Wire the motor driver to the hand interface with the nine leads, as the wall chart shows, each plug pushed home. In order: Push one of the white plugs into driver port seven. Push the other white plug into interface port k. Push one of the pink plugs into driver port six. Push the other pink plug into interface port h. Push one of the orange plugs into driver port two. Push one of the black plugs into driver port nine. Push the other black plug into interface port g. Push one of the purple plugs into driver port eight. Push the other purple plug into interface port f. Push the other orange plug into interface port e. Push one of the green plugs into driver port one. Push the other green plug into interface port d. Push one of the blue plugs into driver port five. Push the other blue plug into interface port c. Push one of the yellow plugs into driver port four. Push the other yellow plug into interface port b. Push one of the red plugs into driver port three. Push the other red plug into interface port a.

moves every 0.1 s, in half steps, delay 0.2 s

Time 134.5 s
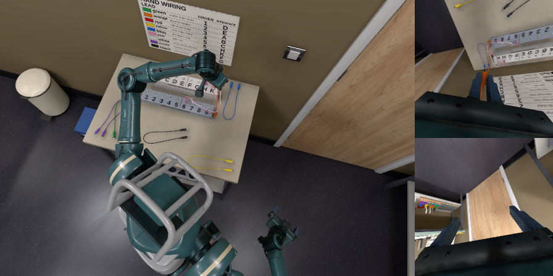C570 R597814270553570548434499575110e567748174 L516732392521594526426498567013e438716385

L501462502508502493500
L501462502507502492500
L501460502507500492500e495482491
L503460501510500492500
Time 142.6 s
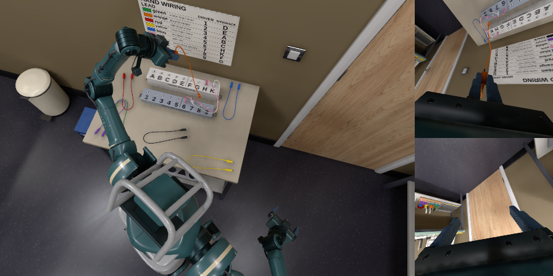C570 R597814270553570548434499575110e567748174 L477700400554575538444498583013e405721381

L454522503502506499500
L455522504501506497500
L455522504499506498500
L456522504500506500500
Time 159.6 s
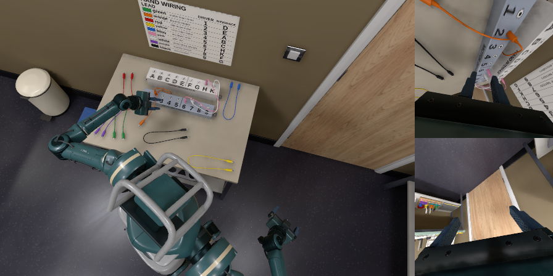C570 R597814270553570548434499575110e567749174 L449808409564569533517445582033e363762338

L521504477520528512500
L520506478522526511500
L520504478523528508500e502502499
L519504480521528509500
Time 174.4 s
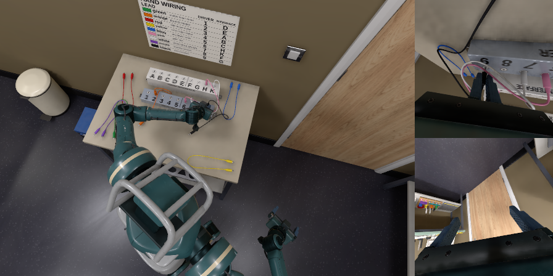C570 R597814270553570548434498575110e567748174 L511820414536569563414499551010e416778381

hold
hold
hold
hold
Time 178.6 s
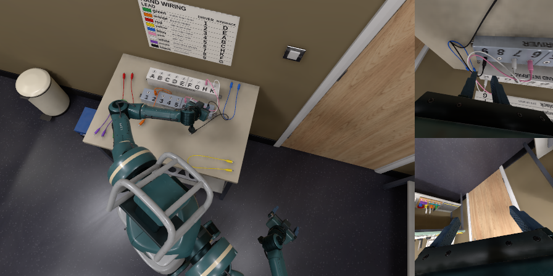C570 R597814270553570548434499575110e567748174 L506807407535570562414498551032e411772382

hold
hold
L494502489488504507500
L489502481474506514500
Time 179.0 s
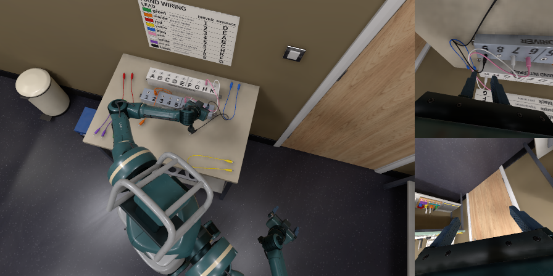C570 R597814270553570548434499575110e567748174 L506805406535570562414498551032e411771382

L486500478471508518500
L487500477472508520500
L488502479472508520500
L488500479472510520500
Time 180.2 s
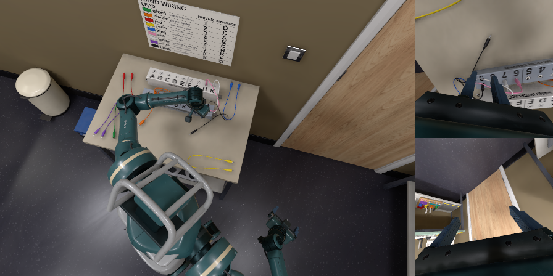C570 R597814270553570548434499575110e567748174 L499805394505600508425499566032e422768387

L491512484477508524500e533486507
L491516484477508524500e535488506
L492520486477508524500e536490503
L493522488477508524500e538492502
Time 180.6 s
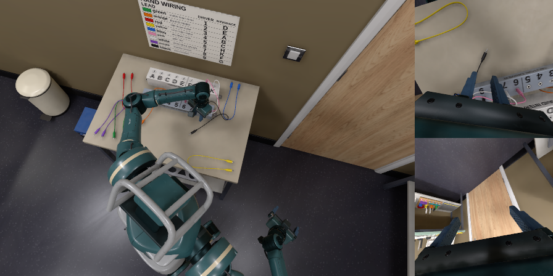C570 R597814270553570548434499575110e567748174 L497807390487599489429499571032e430766388

L492524486477508524500e541494500
L492526486478508526500e542496497
L493528488478508526500e548494496
L494530489479508525500e550490495
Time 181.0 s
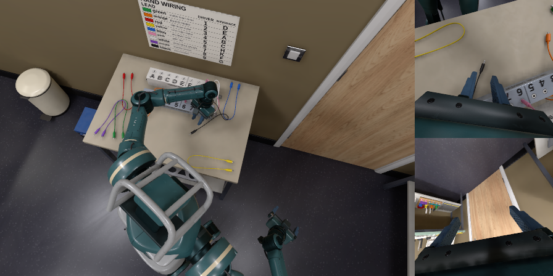C570 R597814270553570548434499575110e567748174 L495812387468591473434499575032e438764388

L492530490479508525500e556484494
L492528490481508524500e557482492
L497516495490504515500
hold
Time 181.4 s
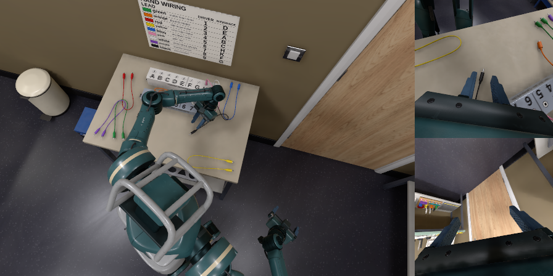C570 R597814270553570548434499575110e567748174 L493818384449577461439500579032e450762387

hold
hold
L495522498500504500497e504498500
L491544496500506500494e509500500
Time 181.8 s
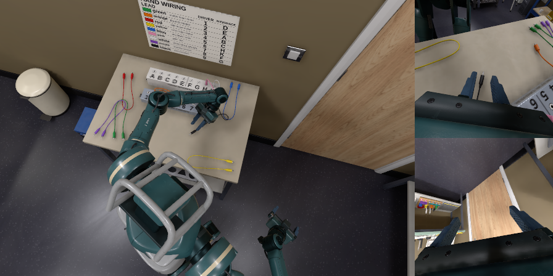C570 R597814270553570548434499575110e567747174 L493820384444571458440500580032e455761386

L491552496500506500500e510504497
L491548496500504500500e511506496
L494538497
L499526498
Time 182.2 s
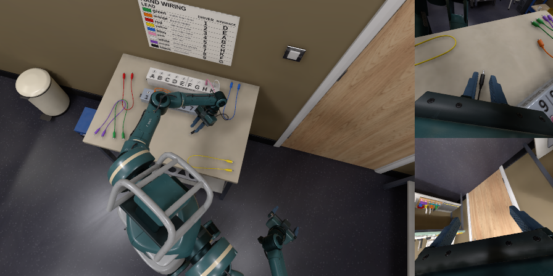C570 R597814270552570548434499575110e567748174 L492828383442571460443500582026e456761386

L500514500
L500508500
hold
hold
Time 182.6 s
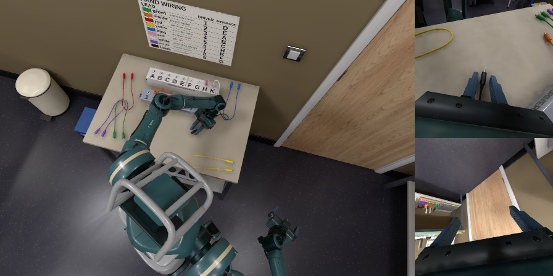C570 R597814270553570548434499575110e567748174 L491834382442571461444500583026e458763385

L500500500500502500474
hold
L500500500500500500500
hold
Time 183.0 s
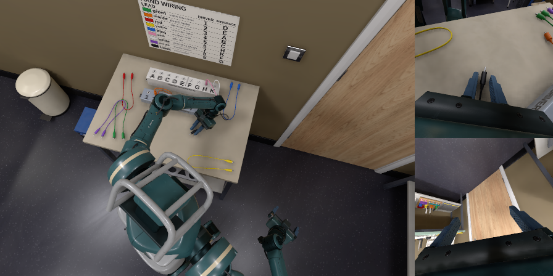C570 R597814270553570548434499575110e567748174 L491835382441571461444500583020e458764385

hold
hold
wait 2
L503462501503500494500
L504424503509500488500
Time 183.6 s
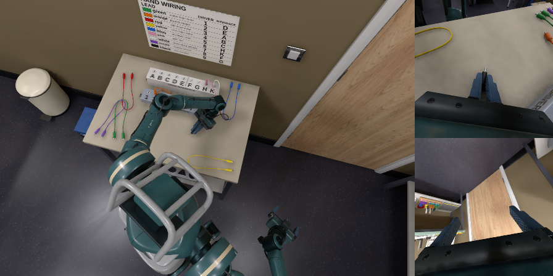C570 R597814270553570548434499575110e567748174 L491835382442571461444500583010e458764385

L504412507514500481500e445438524
L503418510514500476500
L503428514517502472500
L504436520519504472500
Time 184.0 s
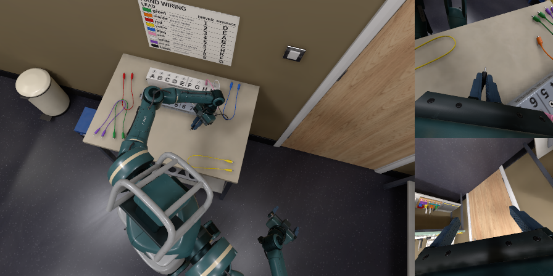C570 R597814270553570548434498575110e567748174 L492820384450581468444499583010e450755389

L506444524519504472500
L506452528519504472500
L506458531520506471500
L506462531518508470500
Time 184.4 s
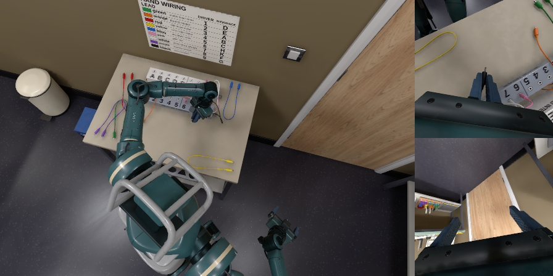C570 R597814270553570548434499575110e567748174 L493806388469593481446499584010e437746391

L507466533518508470500
L509470536518508470500e449486494
L508474539518508470500
L506478540517508468500
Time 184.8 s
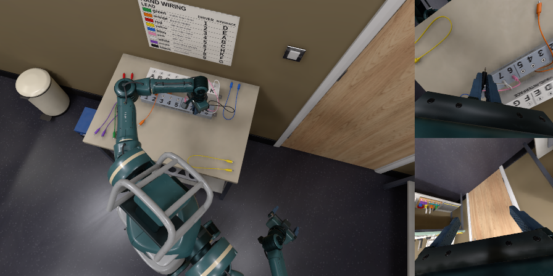C570 R597814270553570548434499575110e567748174 L494798395491600496451499587010e426743390

L506482545517508468500
L505482547515508469500
L503484551513510470500
L503484555514512467500
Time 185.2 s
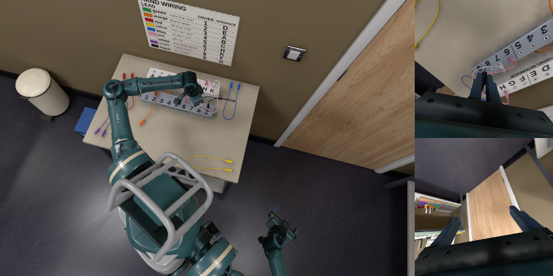C570 R597814270553570548434499575110e567747174 L496793405515599509456498590010e415742388

L501486561514512467500
L502488565512512468500
L504492569510514469500
L505498575510516469500
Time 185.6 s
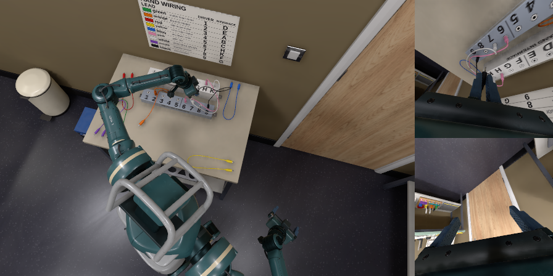C570 R597814270553570548434499575110e567747174 L496790418539591516464499593010e405743385

L505508579510516469500
L506520581508516473500
L508536578506514478500
L508552569506512481500
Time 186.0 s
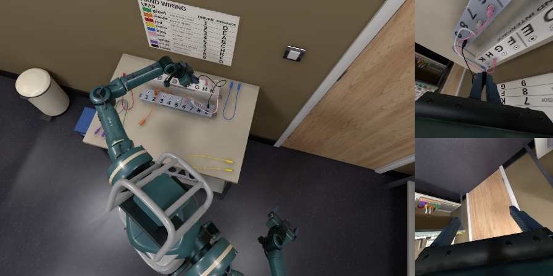C570 R597814270553570548434499575110e567747174 L497790434560578516476499597010e402746383

L507570546503508489500
L506578524
L504560507e519516506
L501534502500500500500
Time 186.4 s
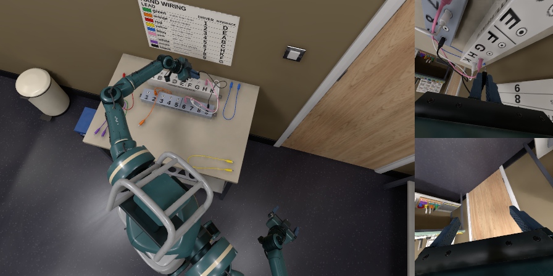C570 R597814270553570548434499575110e567747174 L498803447570570513483499599010e409751386

L500512500
hold
hold
hold
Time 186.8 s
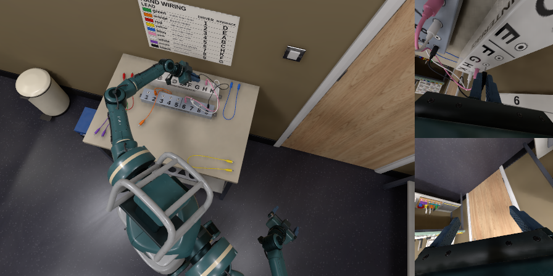C570 R597814270553570548434499575110e567748174 L499810448570570513483498599010e412754387

L500502500
L500506500
L500508500
L500506500
L500506500
L500506500
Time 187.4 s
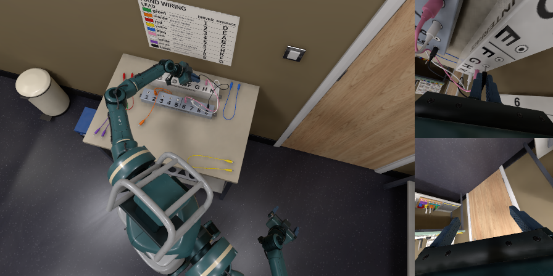C570 R597814270553570548434499575110e567748174 L499811448570570513483499599010e412755387

L500508500
L500510500
hold
hold
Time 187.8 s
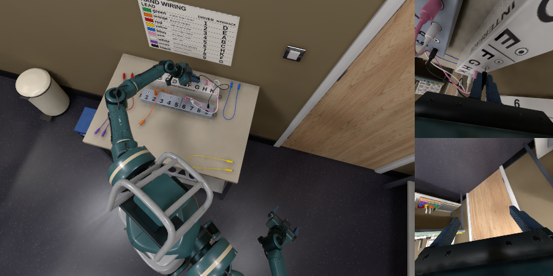C570 R597814270553570548434499575110e567748174 L498812448570570513483498599010e412755387

L500510500
L502514499
L502516499
L503516501
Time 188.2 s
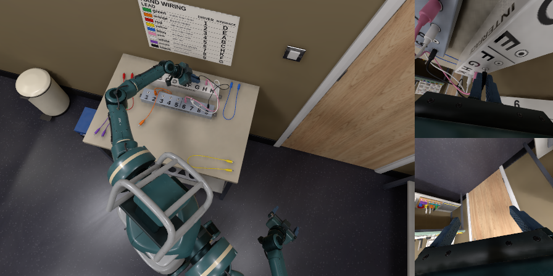C570 R597814270553570548434499575110e567748174 L498813448570570513483498599010e412755387

L503518501
L503520501
L503522501
hold
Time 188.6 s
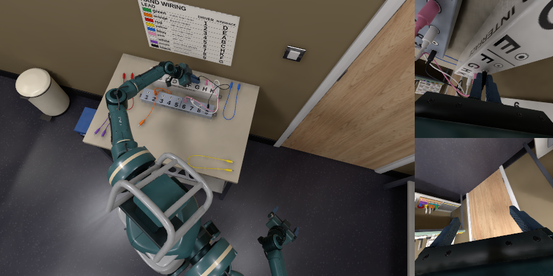C570 R597814270553570548434498575110e567748174 L498814448571570513483499599010e413756387

L502516499
hold
hold
hold
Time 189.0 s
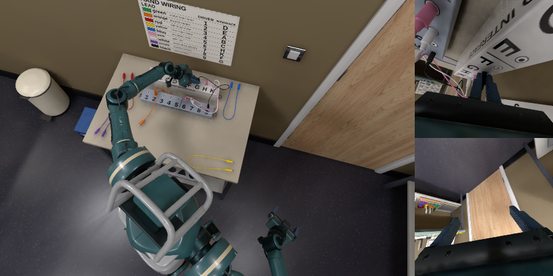C570 R597814270553570548434498575110e567748174 L498815448571569513483498599010e413757387

L503510501
L502504499
L502500499
L502498499
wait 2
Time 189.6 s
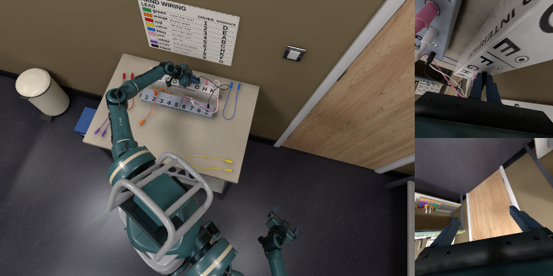C570 R597814270553570548434499575110e567748174 L498815448570570513483499599010e413756387

L502496499500500500514
hold
L500500500
hold
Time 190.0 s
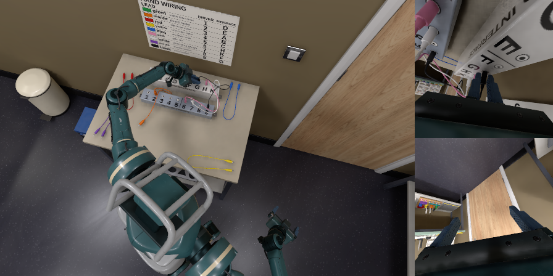C570 R597814270553570548434499575110e567748174 L499814448570570513483498599019e413756387

L493494499
L482482496
L475470496
L477460496500502500506
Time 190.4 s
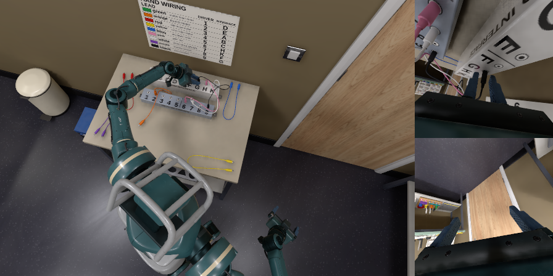C570 R597814270553570548434499575110e567748174 L498813448570570513483499599024e412756387

L480454497
L480454497
L482454496
L480454497
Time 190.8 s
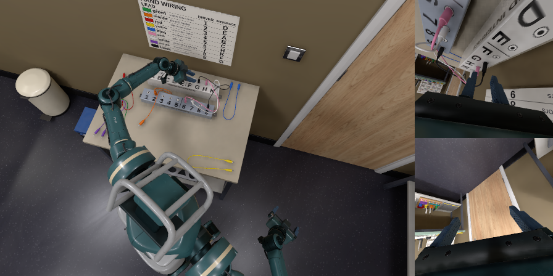C570 R597814270553570548434499575110e567748174 L493804447570571512484498599030e406752385

L485466497
L494484497
L500498500500500500505
hold
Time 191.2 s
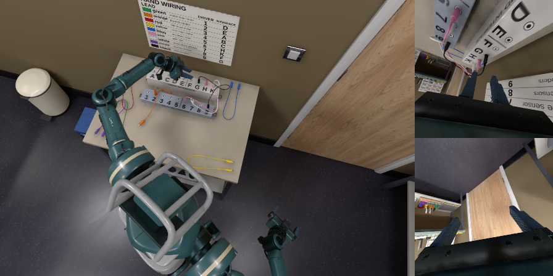C570 R597814270553570548434499575110e567748174 L489796446570571513484498599030e402750384

L500500500
L500500500500500500497
L500500500
hold
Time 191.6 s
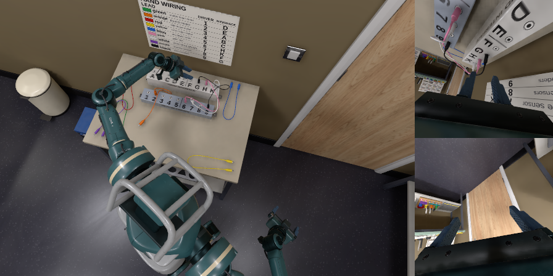C570 R597814270553570548434499575110e567748174 L489796446570571513484498599035e402750383

hold
hold
L462494489498490508500
L424486478496482518500
L409484475495478523500
